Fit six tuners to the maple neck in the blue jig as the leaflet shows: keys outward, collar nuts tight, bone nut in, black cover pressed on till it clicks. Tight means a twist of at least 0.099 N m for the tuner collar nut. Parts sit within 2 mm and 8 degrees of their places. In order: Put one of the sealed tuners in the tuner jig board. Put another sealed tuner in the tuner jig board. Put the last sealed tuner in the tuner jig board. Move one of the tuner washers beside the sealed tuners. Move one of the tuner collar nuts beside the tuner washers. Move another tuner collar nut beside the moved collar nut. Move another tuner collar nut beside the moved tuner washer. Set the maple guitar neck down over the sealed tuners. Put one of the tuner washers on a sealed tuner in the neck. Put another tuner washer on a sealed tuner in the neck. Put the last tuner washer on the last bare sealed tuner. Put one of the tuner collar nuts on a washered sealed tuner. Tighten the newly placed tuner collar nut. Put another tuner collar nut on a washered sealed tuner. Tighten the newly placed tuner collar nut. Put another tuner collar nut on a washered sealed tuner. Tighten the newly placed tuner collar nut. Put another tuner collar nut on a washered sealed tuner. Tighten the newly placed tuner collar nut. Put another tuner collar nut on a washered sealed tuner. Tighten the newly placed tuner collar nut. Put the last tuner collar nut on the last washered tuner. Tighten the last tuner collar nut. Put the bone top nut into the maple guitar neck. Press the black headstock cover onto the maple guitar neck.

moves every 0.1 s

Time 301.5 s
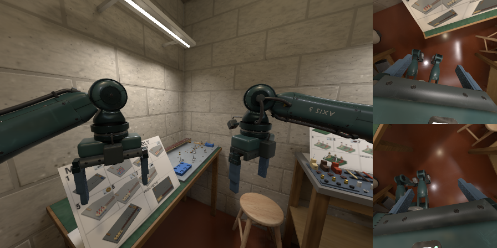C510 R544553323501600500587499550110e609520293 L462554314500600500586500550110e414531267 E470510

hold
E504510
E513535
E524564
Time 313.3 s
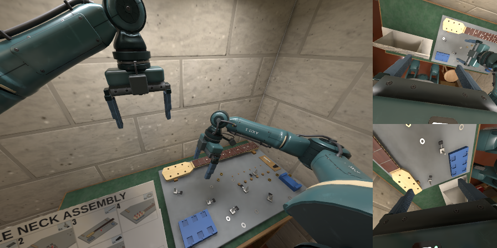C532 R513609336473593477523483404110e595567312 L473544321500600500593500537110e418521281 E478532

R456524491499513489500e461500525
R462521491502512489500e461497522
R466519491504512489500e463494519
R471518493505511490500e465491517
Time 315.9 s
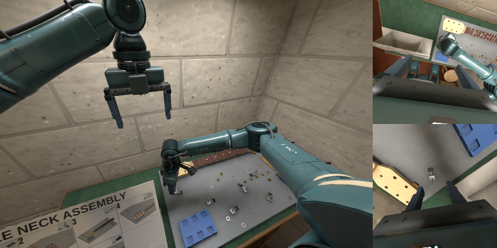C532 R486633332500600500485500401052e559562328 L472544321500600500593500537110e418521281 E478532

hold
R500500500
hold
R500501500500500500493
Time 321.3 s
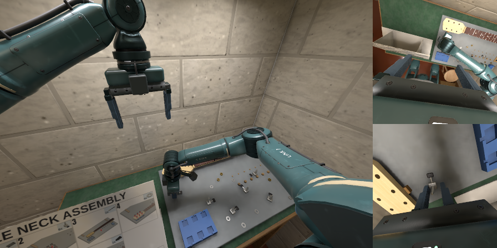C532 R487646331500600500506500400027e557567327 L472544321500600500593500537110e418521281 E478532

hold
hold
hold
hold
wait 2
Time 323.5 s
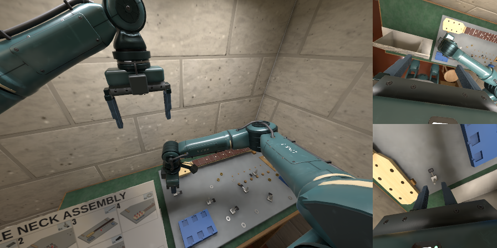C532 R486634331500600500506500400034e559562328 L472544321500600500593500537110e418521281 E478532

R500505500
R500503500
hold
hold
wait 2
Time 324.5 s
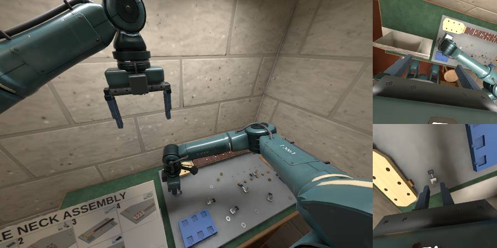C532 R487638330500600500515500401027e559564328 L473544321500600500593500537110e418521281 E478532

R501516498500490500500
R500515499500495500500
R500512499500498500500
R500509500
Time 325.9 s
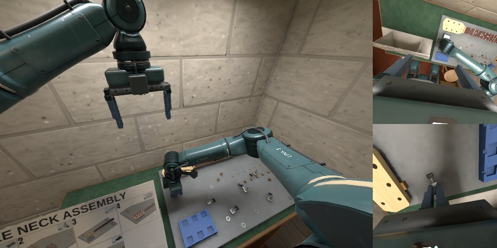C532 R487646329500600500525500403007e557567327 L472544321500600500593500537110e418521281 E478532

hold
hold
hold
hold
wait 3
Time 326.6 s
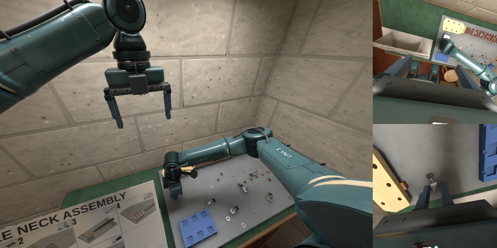C532 R487646329500600500525500403026e557567327 L472544321500600500593500537110e418521281 E478532

R500494500
R500488500
R500480500
R500476500
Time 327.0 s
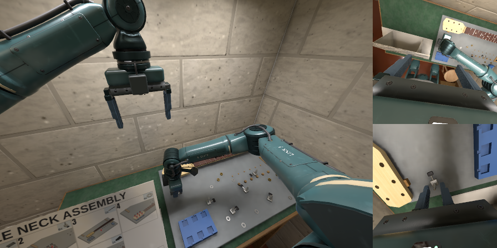C532 R487640329500600500525500403026e558565328 L472544321500600500593500537110e418521281 E478532

R500477500
R500483500500500500507
R500493500
R499502500
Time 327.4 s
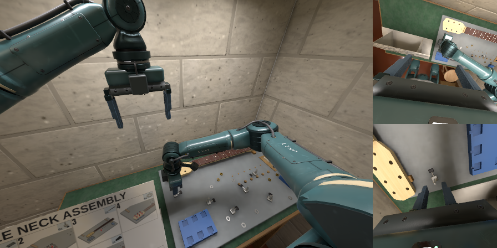C532 R487634329500600500525500403033e559561329 L472544321500600500593500537110e418521281 E478532

hold
hold
R500501500
hold
hold
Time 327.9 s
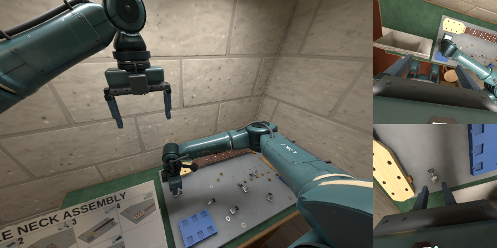C532 R487635329500600500525500403033e559562328 L472544321500600500593500537110e418521281 E478532

hold
R500503499500497500493
R501508498500493500500
R501513497500488500500
R502516497500486500500
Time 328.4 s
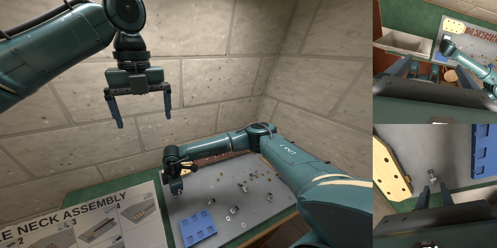C532 R487638329500600500534500406026e559563328 L473544321500600500593500537110e418521281 E478532

R501516498501490500500
R500515499501495500500
R500512500500498500500
R500509500
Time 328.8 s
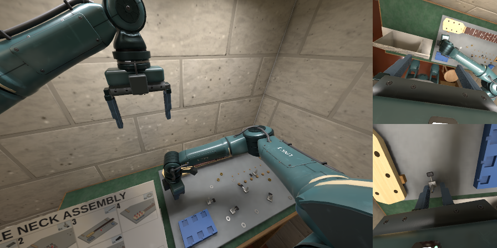C532 R487645328500600500543500410026e558566328 L472544321500600500593500537110e418521281 E478532

hold
hold
hold
R500500500500500500483
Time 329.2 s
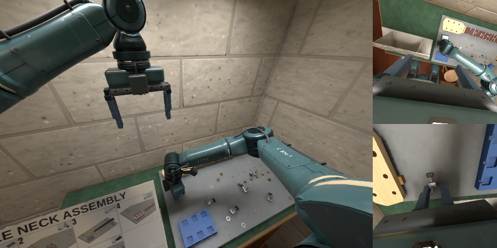C532 R487646328500600500543500410026e558566327 L472544321500600500593500537110e418521281 E478532

hold
hold
hold
hold
hold
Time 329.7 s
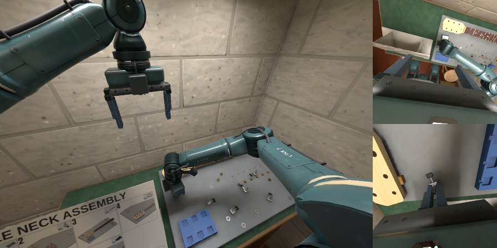C532 R487646328500600500543500410009e558566327 L472544321500600500593500537110e418521281 E478532

hold
hold
R500500500500500500518
hold
hold
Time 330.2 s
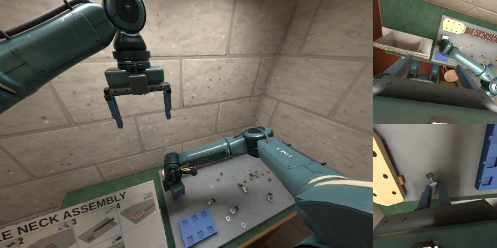C532 R487646328500600500543500410023e558566327 L472544321500600500593500537110e418521281 E478532

hold
hold
hold
R501501501500495500500
R501502501500489500500
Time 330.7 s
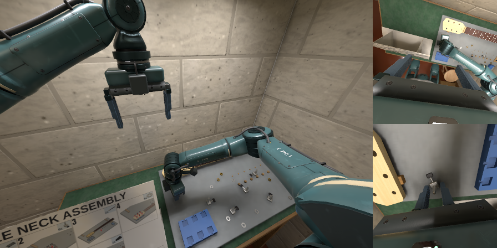C532 R487646328500600500545500411027e558566327 L472544321500600500593500537110e418521281 E478532

R501502502500487500500
R501502502500488500500
R501502501500492500500
R501502500500496500500
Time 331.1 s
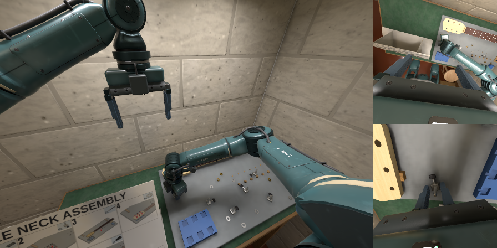C532 R488647329500600500559500419027e558566327 L472544321500600500593500537110e418521281 E478532

R500502500
hold
hold
R500500500500500500482
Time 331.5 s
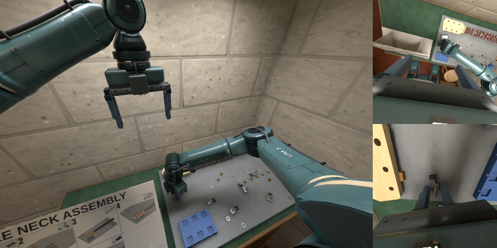C532 R488647329500600500560500420027e558566327 L472544321500600500593500537110e418521281 E478532

hold
hold
hold
hold
hold
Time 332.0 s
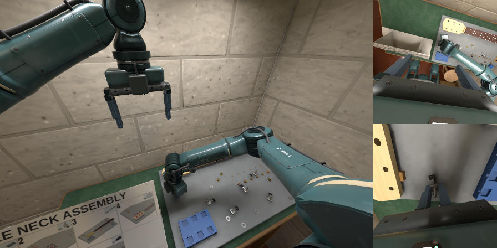C532 R488647329500600500560500420019e558566327 L472544321500600500593500537110e418521281 E478532

R500494500 L494500498e494497497
R502487499500499500500 L487500495e486495493
R510482496500492500500 L477500491e476491486
R519481492500483500500 L469500487e468487479
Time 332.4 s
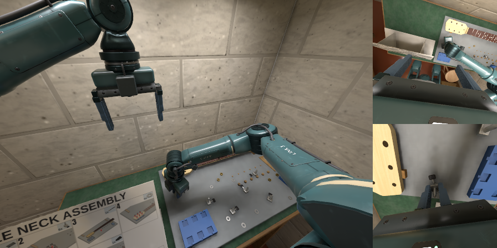C532 R490642328500600500566500425019e560564328 L466544318500600500593500537110e412520278 E478532

R529483486500472499500 L460499483e461483470
R532486479500462499500 L454499481e459481463
R528492470500455500500 L450500479e461481458
R519495465500452500500 L448500479e464483455
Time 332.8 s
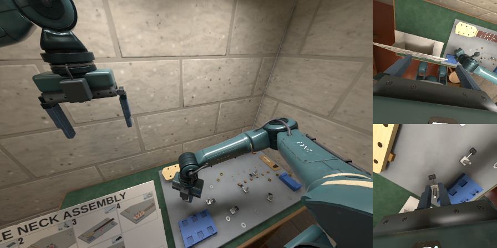C532 R502637318499600501596501472019e572558327 L446544310500600500593500537110e396512263 E478532

R506499462500454499500 L449500479e469487456
R496503462500458499500 L451500480e473494460
R491506468500468499500 L457500483e477503468
R490507476499477500500 L463500486e481507474
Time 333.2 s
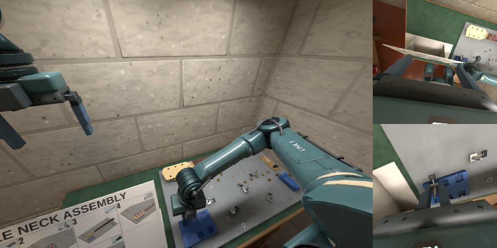C533 R502639302500600501597500526019e569559327 L429545301500600500593500538110e386511245 E478532

R493508486499487500500 L473499489
R496508493500494500500 L483499493
R499505498 L491500497
R500502500
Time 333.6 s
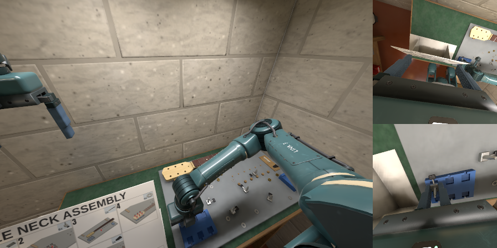C532 R499641301500600500594500534019e563560328 L420544300500600500593500537110e380512241 E478532

L500500500
hold
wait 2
R499501501501500502500
R497503501502500506500
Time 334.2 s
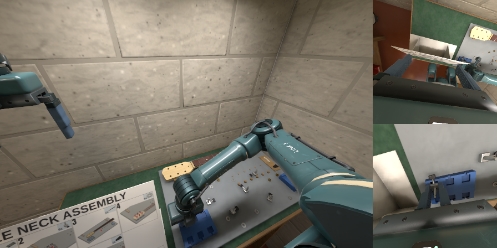C532 R498641301498600501594501534019e563560328 L420544300500600500593500537110e380512241 E478532

R497504501503500508500
R499504501503500509500
R500503500503500509500e514501496
R501501499502500506500
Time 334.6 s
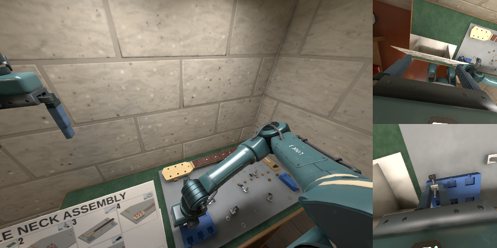C532 R498643302486599506593511534019e569562327 L421544300500600500593500537110e380512241 E478532

R501500499
R502501499500500499500
R502501499499500497500
R501501500498500494500
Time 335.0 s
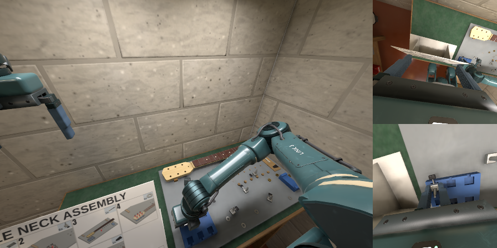C532 R498643301488599506593509534019e569562327 L421544300500600500593500537110e380512241 E478532

R501502500496500491500
R500503500496500491500
R500503500497500492500
R500503501
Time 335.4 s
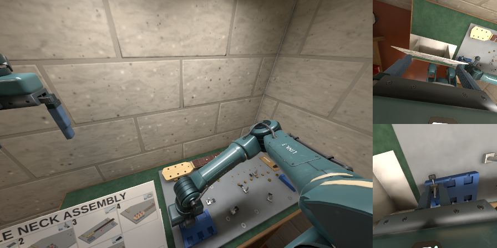C532 R498644301500600500594500534019e563561328 L421544300500600500593500537110e380512241 E478532

R499503501
hold
hold
hold
R500500500500500500500
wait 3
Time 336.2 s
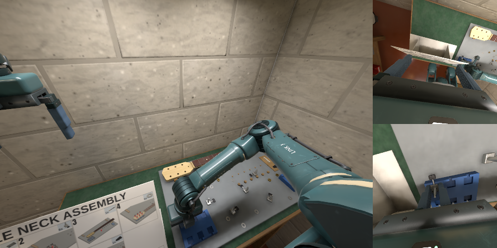C532 R498645301500600500594499534019e562561328 L421544300500600500593500537110e380512241 E478532

R500500500500500500514
R500500500500500500507
hold
hold
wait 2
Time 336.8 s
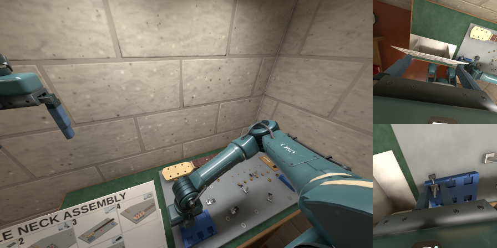C532 R498645301500600500594499534026e562561328 L421544300500600500593500537110e380512241 E478532

R499495500
R499487501
R500477501
R504470502500500500508
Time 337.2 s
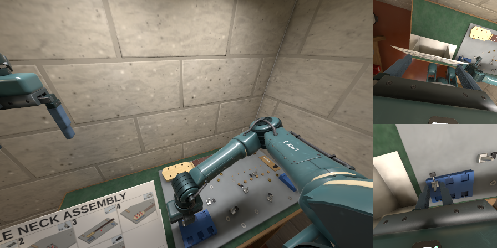C532 R498638302500600500594500534026e563558329 L421544300500600500593500537110e380512241 E478532

R519471508
R535476516500499500500
R545485520
R548491521500498500500
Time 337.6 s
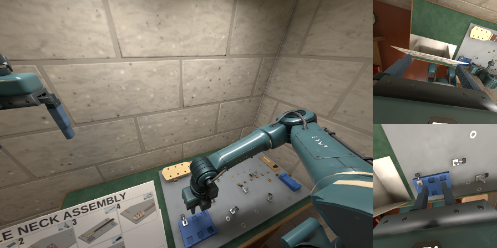C532 R513629308500600500594500535034e579551325 L421544300500600500593500537110e380512241 E478532

R549495522500498500500
R550497522500498500500
R550499523
R549501523500498500500
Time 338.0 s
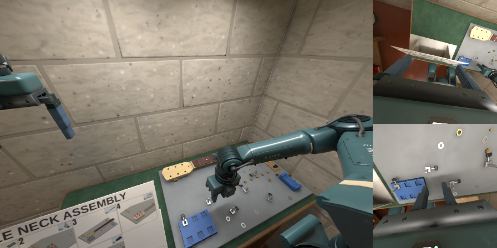C532 R534628317499600500593501538034e602547311 L421544300500600500593500537110e380512241 E478532

R549502523
R549503523501498499500
R549505523
R547508522501498499500
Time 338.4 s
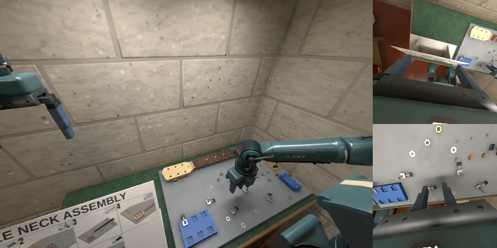C532 R555629326500600500592500540034e616547295 L421544300500600500593500537110e380512241 E478532

R542509519
R536510517
R528512514500499500500
R520513510
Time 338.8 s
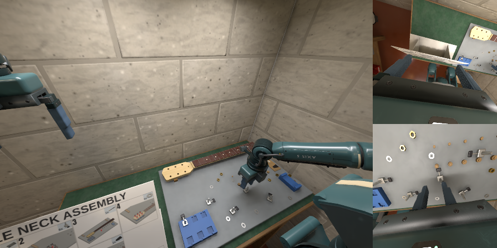C532 R569634332499600500591501542034e620547288 L420544300500600500593500537110e380512241 E478532

R511513505
R505510502
R501506500
R500502500
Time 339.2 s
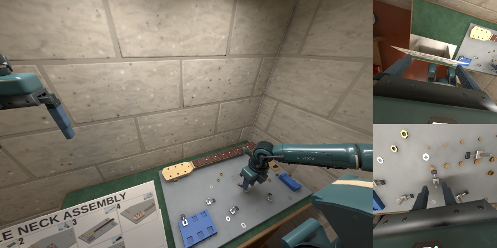C532 R571637333500600500591500542034e620547288 L421544300500600500593500537110e380512241 E478532

hold
hold
R500504500500500500493
R500508500
R501512500
